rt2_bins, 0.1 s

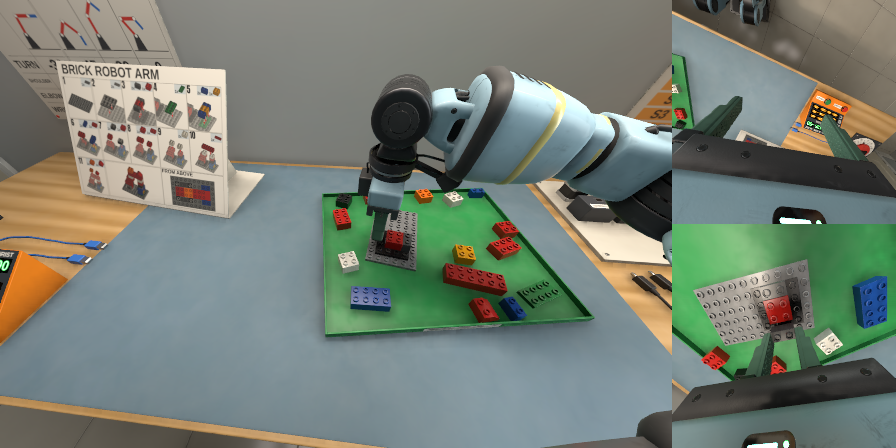R 534 -117 55, 0 0 -100, -94 35 0, 30. L 334 350 319, 0 0 -100, 0 100 0, 110. Base. Head -5 45. Camera 243 -7 363, 70 -6 -71, -9 -100 0

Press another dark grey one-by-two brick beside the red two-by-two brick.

0 128 128 128 128 128 128 254 128 128 128 128 128 128 0 128 128 128 128 128
